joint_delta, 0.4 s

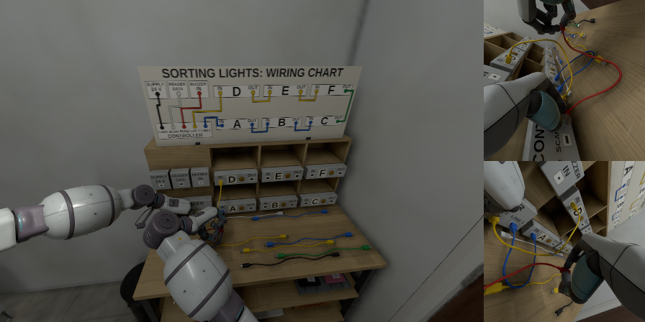R joints 40 -12 -47 91 -56 -115 47, 635 81 115, 8 -50 -86, 80 -49 36, 0, tips 24 46 133, 27 76 135, 9 55 82. L joints 87 55 -98 85 120 -26 -87, 782 267 55, 48 -2 -88, -11 99 -8, 0, tips 22 -44 153, 24 -70 155, 9 -56 78. Torso joints 540. Base. Head 0 29. Camera 154 0 696, 88 0 -48, 0 -100 0

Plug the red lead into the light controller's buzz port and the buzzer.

R500500500500500500500501t500502499i500499500m500500500 L500501500503497503502500t501492497i501508497m500500500 B500500500
